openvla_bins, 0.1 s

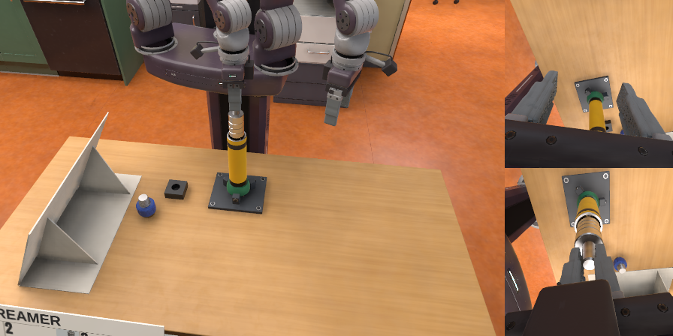R -43 -165 916, -1 70 71, -3 71 -70, 17. L 203 -138 861, 0 70 71, -50 62 -61, 74. Base. Camera 893, 1 -70 -71

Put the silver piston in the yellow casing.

128 129 129 128 128 128 0 128 128 128 128 128 128 200 128 128 128
